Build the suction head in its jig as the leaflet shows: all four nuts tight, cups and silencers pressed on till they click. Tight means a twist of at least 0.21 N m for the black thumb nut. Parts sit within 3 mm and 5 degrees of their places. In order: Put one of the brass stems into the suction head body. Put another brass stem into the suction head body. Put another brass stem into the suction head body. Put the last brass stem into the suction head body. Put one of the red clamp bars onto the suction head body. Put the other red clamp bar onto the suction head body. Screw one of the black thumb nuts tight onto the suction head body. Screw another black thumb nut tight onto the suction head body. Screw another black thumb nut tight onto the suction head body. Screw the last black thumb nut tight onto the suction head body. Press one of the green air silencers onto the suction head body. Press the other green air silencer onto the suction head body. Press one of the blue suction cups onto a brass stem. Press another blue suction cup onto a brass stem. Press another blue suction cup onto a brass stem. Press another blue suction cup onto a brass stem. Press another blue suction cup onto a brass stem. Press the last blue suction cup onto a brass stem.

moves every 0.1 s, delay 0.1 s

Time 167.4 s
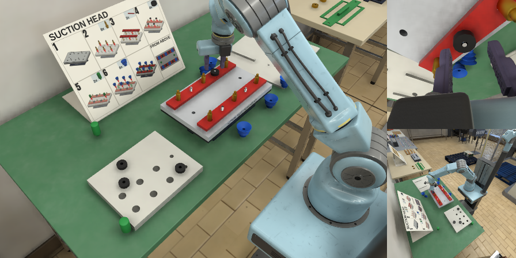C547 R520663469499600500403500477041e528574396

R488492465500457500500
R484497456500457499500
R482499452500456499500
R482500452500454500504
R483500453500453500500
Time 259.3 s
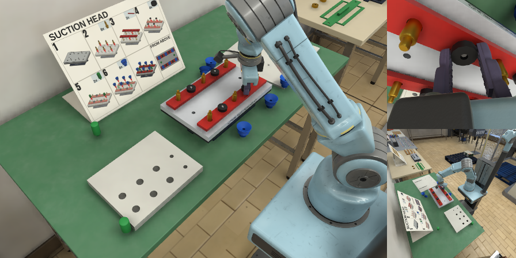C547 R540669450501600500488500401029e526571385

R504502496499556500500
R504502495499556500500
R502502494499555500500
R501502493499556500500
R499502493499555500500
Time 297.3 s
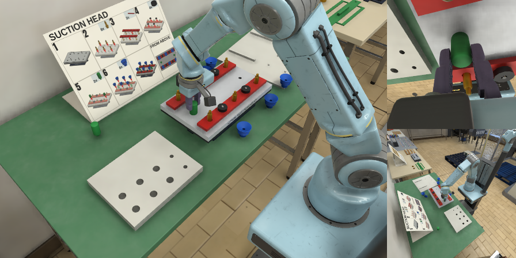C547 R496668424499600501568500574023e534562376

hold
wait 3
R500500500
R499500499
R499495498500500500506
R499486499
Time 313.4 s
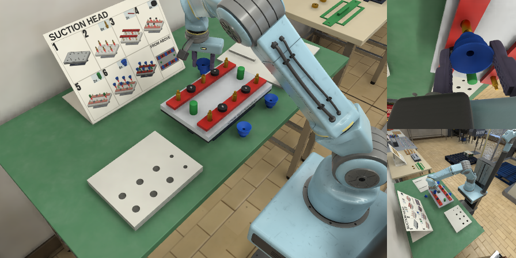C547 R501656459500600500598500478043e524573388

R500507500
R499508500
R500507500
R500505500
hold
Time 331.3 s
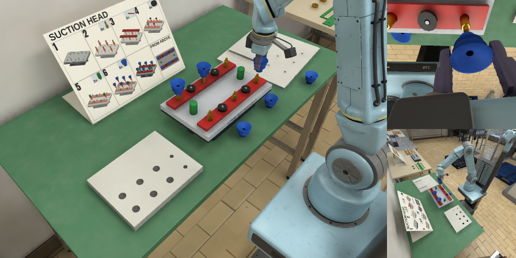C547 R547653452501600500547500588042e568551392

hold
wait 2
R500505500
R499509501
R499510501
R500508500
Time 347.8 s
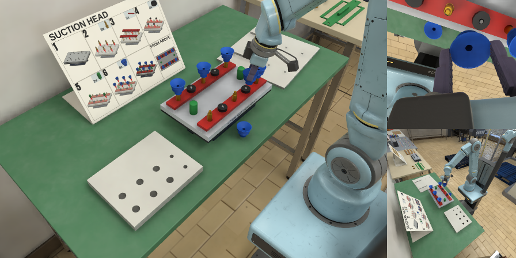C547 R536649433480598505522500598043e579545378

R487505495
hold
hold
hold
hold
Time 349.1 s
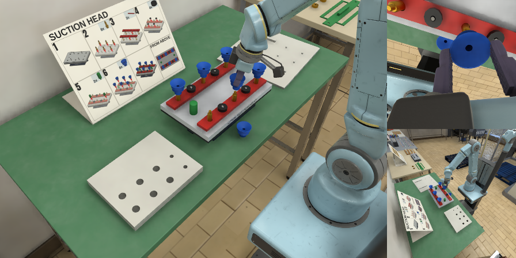C547 R529651431480598504522500598043e576546379

R499510501
R500508500
R500507500
R500507500
R500507500
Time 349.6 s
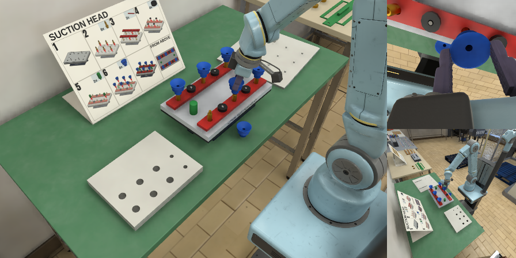C547 R528655431479598505522499598043e574547382

R500506500
R500505500
hold
hold
R499501500
R499499500
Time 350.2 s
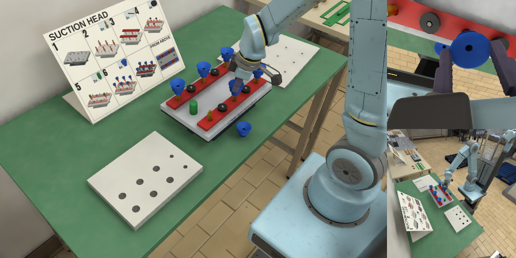C547 R528657431479597506522499598043e573547383

hold
hold
R500499500500500500515
R500499500500500500511
hold
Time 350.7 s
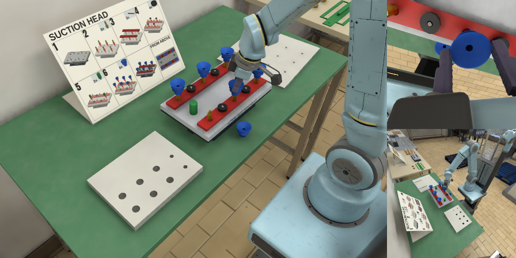C547 R528657431479598505522499598045e573547383

hold
R500499501500500500503
R500500500
R499499498
R499492498
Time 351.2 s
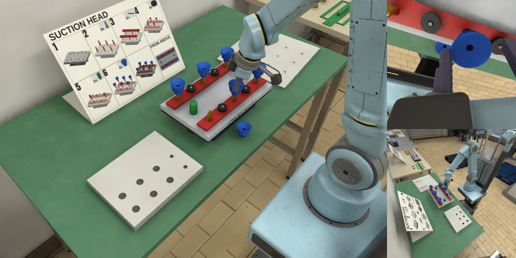C547 R528656431479598505522500598057e573547383

R500483499
R502471499499503498500
R502463496498507497503
R505465483497511496500
R509474471496513495500
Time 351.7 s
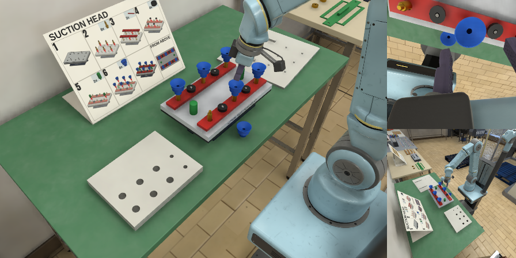C547 R529643429482598505529500596060e579545376

R510500468496514495500
R508526472496514495500
R504542484497512495500
R502548494498510495500
R501551499498510496500
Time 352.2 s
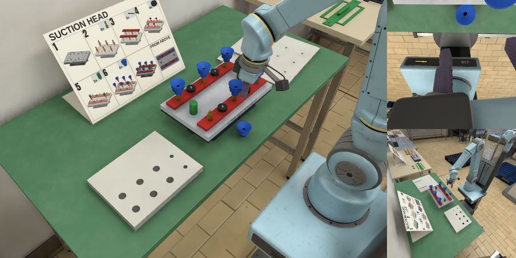C547 R533651416492600502552502586060e581544371

R501550500498510496500
R501548500498510496500
R501545500499509497500
R501537499500507498500
R500525499500504499500
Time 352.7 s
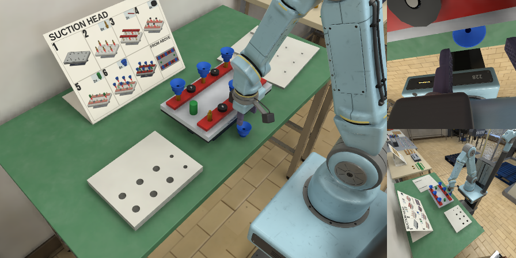C547 R533677416499600500566501575060e560552388

R500513500
hold
hold
hold
hold
hold
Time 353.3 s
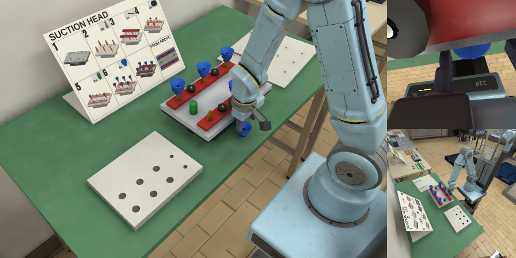C547 R533682416500600500568500573060e555555392

R500504500500500499497
R500508500500500499494
R500509500
R501507500
R500504501
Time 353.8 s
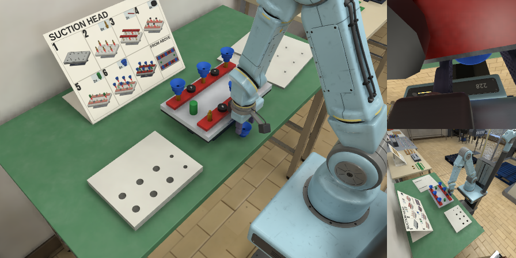C547 R534685416500600500568500573054e552557394

hold
R500500500
R500500500500500500460
R500500500500500500460
R500500500500500500460
R500500500500500500460
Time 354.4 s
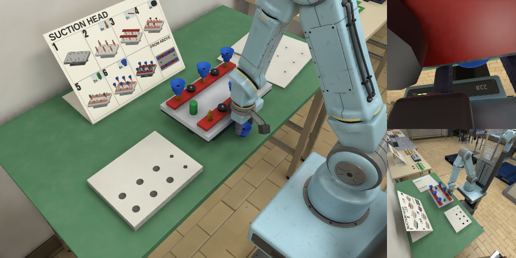C547 R533686416500600500568500573046e552558395

R500500500500500500490
R500500500500500500490
R500500499500500500490
R500497497
R500494494
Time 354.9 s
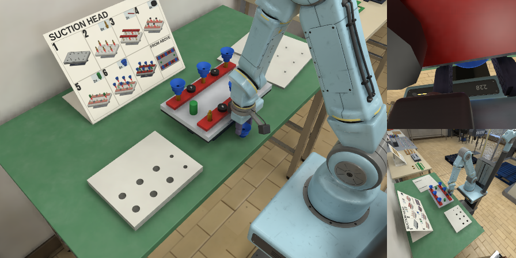C547 R533686416500600500568500573042e551558395

R501491491
R500488490
R499479494
R497468498
R493457499
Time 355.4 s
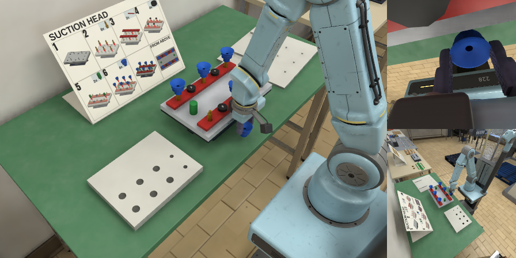C547 R533679412500600500568500573042e556553388

R487450500
R478451499
R470457499
R459469499
R454482499
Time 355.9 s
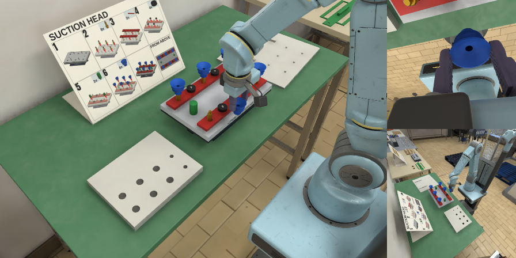C547 R524655411500600500568500573042e570546375

R460495499
R473503499
R488504500500500501500
R496502500
hold
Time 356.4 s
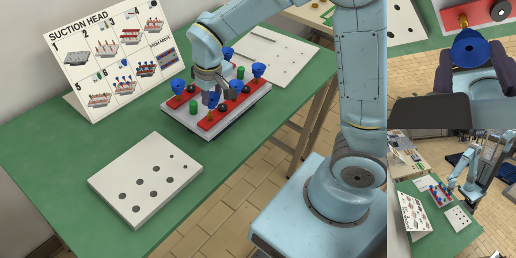C547 R507651411501600500568500573042e561549376

hold
R499505500499500501500
R499509500498500502500
R499510501e494502501
R500508500
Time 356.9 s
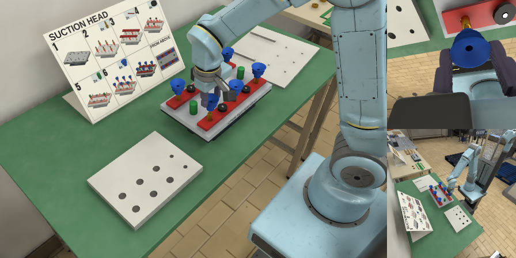C547 R507653411499600499568502573042e560549377

R500507499
R500507500
R500508500
R500507500
hold
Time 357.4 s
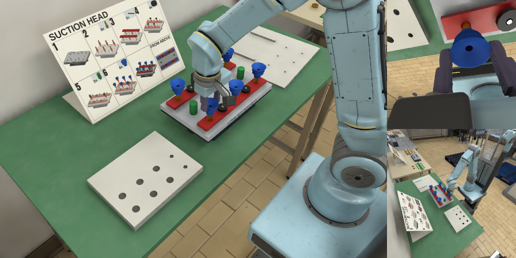C547 R507657411499600499568502573042e557550378

hold
R500502499
R500500499
R500499499
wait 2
R500499499500500500515
R500499499500500500512
hold
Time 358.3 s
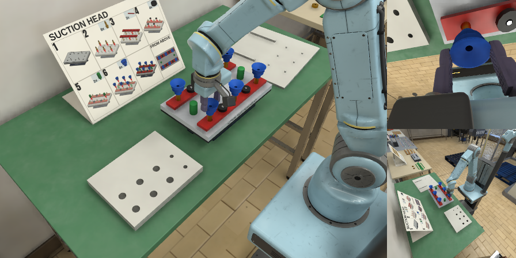C547 R507657411498600499568502573043e557550378

hold
R499500500500500500503
R498500498
R498497498
R500491499
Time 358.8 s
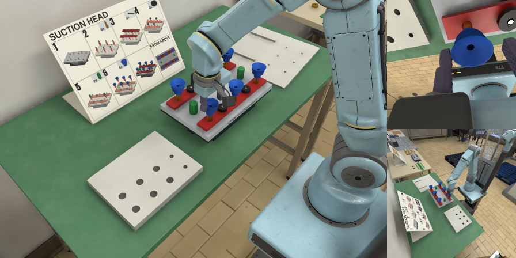C547 R506657411498600499568502573057e557550378

R503478499500500500506
R507462496
R513453492500500500506
R521452487
R522458486500500500503
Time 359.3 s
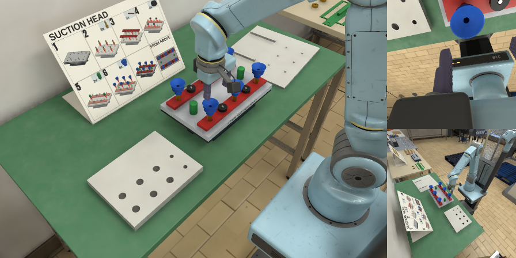C547 R508645409498600499568502573065e568546373

R517469489
R510481494
R505492497
R501499499
hold
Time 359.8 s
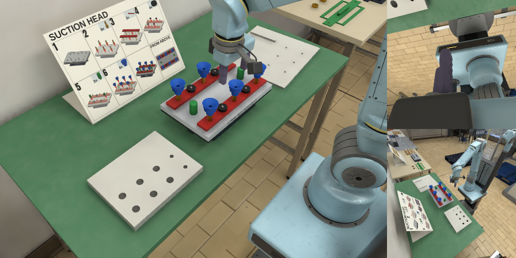C547 R517627404498600499568502573072e583544366

hold
hold
hold
hold
hold
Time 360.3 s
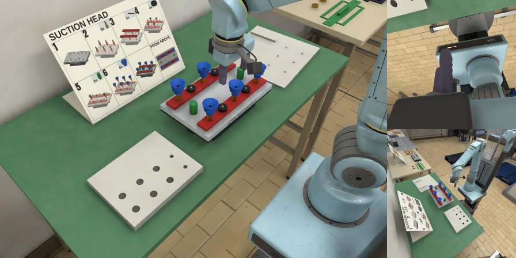C547 R517627404498600499568502573072e583544366

hold
hold
hold
hold
hold
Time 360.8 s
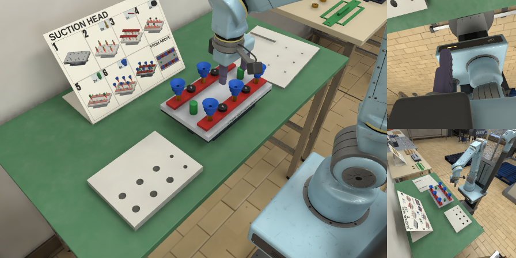C547 R517627404498600499568502573072e583544367

done
